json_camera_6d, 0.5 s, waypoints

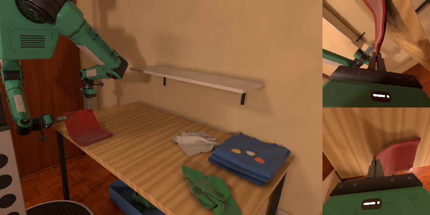R -461 -1 1373, -3 97 22, 76 16 -63, 3. L -565 63 1254, 65 -17 74, -65 37 66, 5. Base. Camera 584, 4 -95 -32
{"right": {"position": [-0.461, -0.001, 1.373], "rotation": [0.650, -0.151, 0.745, 0.760, 0.164, -0.629], "gripper": 0.003}, "left": {"position": [-0.565, 0.063, 1.254], "rotation": [0.385, 0.914, -0.130, -0.655, 0.369, 0.660], "gripper": 0.005}, "base": [0.000, 0.000, 0.000]}

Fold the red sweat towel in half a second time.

{"right": {"position": [-0.450, -0.069, 1.361], "rotation": [0.646, -0.146, 0.750, 0.764, 0.136, -0.631], "gripper": 0.003}, "left": {"position": [-0.563, -0.003, 1.248], "rotation": [0.143, 0.985, 0.094, -0.729, 0.040, 0.683], "gripper": 0.004}, "base": [0.000, 0.000, 0.000]}
